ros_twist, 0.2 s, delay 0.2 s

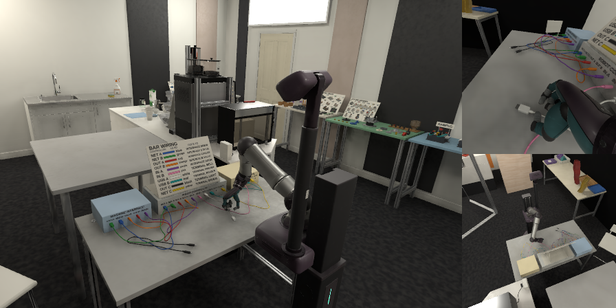R 492 6 33, -44 15 -88, 33 94 0, 8, tips 17 30 107, 18 63 108, 7 44 74, -10 41 66, -21 39 60. Base. Camera -609 924 901, 73 -59 -34, -62 -79 4

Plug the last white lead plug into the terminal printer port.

twist: {linear: {x: -0.053, y: 0.022, z: -0.014}, angular: {x: 0.00, y: 0.01, z: 0.04}}
gripper: {position: 0.016}
thumb: {thumb_x: 0.000, thumb_y: -0.020, thumb_z: 0.005}
index: {index_x: -0.005, index_y: 0.020, index_z: 0.000}
middle: {middle_x: 0.000, middle_y: 0.000, middle_z: 0.000}
ring: {ring_x: 0.000, ring_y: 0.000, ring_z: 0.000}
little: {little_x: 0.000, little_y: 0.000, little_z: 0.000}
cmd_vel: {linear: {x: 0.000, y: 0.000}, angular: {z: 0.00}}
